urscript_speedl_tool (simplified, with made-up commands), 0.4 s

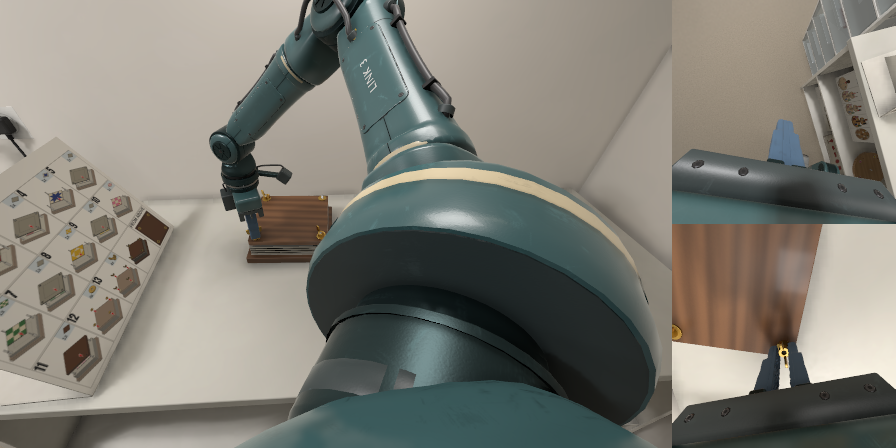R -184 439 500, 0 100 0, 39 0 -92, 13. L -469 320 -138, -33 93 17, 44 0 90, 0. Base. Head -64 40. Camera 523, 0 64 77, 100 0 0

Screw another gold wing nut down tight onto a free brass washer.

right: speedl(in_tool([0.000, 0.000, 0.000, -0.01, -0.02, 0.01]), a=5)
right: rq_move(162)
left: speedl(in_tool([0.000, 0.000, 0.000, 0.00, 0.00, 0.00]), a=5)
left: rq_move(255)
set_base([0.000, 0.000, 0.000])
set_head([0.00, 0.00])
